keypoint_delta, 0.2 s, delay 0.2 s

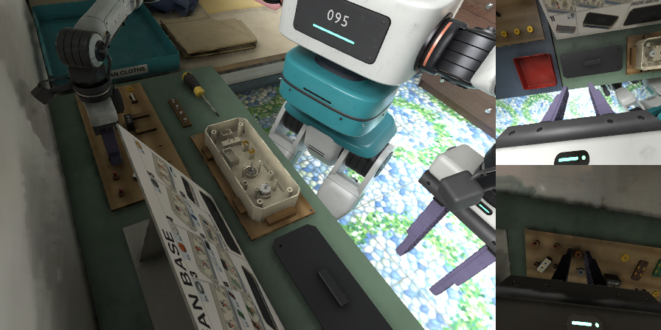R -258 562 519, 0 100 0, -47 0 88, 30. L 273 394 194, 0 100 0, -48 0 88, 50. Base. Camera 583, 7 74 67, 100 -9 0

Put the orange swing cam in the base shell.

R500503500500500500500500500 L500500500
